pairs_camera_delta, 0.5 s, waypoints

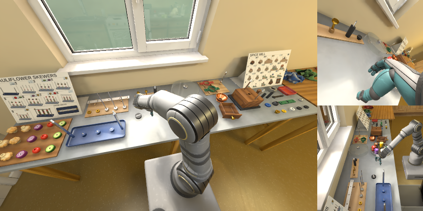R -15 43 700, 1 66 75, 74 -51 44, 56, tips 12 5 105, 18 73 105, 4 73 105. Base. Camera 636, 0 -66 -75

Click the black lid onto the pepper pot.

position x=-130 y=+4 z=+34 rotation rx=-0.2 ry=-16.2 rz=-18.0 grip=+1 thumb thumb_x=+0 thumb_y=+0 thumb_z=+0 index index_x=+0 index_y=+0 index_z=+0 middle middle_x=+0 middle_y=+1 middle_z=+0
